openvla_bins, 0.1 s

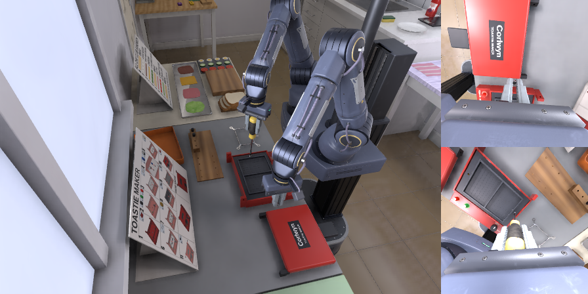R 125 -71 1061, 1 73 68, -84 -36 40, 30. L 187 179 898, 1 73 69, -98 14 -14, 8. Base. Camera 1691, -1 -73 -69

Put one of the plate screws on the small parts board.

128 128 128 128 112 113 1 128 128 128 128 128 128 13 128 128 128
